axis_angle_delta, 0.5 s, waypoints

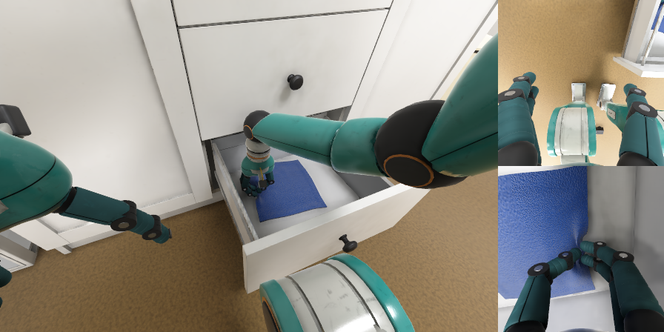R 516 -197 121, 1 0 -100, 20 98 0, 0, tips 0 -8 144, 12 7 145, -12 7 145. L 298 95 415, 0 0 -100, -1 -100 0, 126, tips 0 75 145, 12 -74 147, -12 -74 147. Camera 164 -30 626, 65 -26 -72, -37 -93 0

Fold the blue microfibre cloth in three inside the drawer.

right position: -0.1 -0.2 0.4; rotation: 0.98 -0.18 0.01 3.7; thumb: 0.0 0.4 -0.1; index: 0.0 -0.5 -0.2; middle: 0.0 -0.4 -0.1
left position: 0.1 0.0 0.0; rotation: -0.20 -0.14 0.97 0.3
